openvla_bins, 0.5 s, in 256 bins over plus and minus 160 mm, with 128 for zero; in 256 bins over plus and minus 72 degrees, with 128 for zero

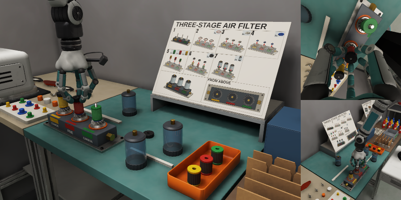R -231 -11 842, 3 94 33, -91 16 -37, 42, tips 0 -29 146, 28 -9 146, 17 23 146, -17 23 146, -27 -8 146. Base. Camera 391, -3 -94 -33

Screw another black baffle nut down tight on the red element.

128 128 128 128 129 129 55 128 132 128 124 129 128 126 125 128 130 125 128 132 129 128 128 128 128
